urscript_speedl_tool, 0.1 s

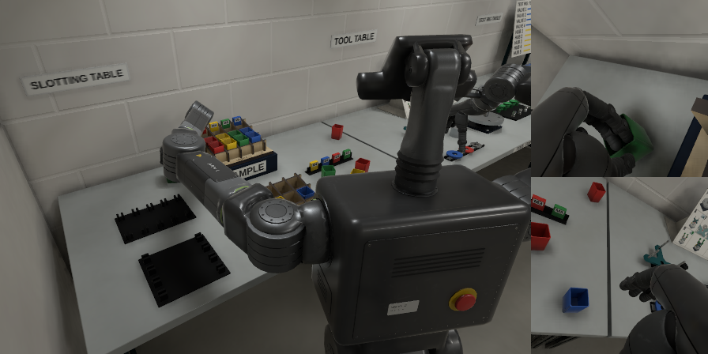R 537 431 892, 0 100 0, -15 0 99, 96, tips 15 -12 123, 21 106 124, 4 106 125, -13 107 122, -28 104 102. L -314 579 1000, 0 100 0, 100 0 -2, 9, tips 15 -35 124, 24 -59 125, 6 -59 125, -10 -40 66, -21 -39 59. Base. Camera 634, -1 53 85, 100 1 0

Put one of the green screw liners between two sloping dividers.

speedl(in_tool([0.000, 0.000, 0.000, 0.00, 0.00, 0.00]), a=5) # right
rq_move(0) # right
set_thumb([0.000, 0.000, 0.000]) # right
set_index([0.000, 0.000, 0.000]) # right
set_middle([0.000, 0.000, 0.000]) # right
set_ring([0.000, 0.000, 0.000]) # right
set_little([0.000, 0.000, 0.000]) # right
speedl(in_tool([0.000, 0.000, 0.000, 0.00, 0.00, 0.00]), a=5) # left
rq_move(244) # left
set_thumb([-0.001, -0.025, 0.000]) # left
set_index([0.000, 0.020, 0.000]) # left
set_middle([0.000, 0.025, 0.000]) # left
set_ring([0.000, 0.000, 0.000]) # left
set_little([0.000, 0.000, 0.000]) # left
set_base([0.000, 0.000, 0.00])
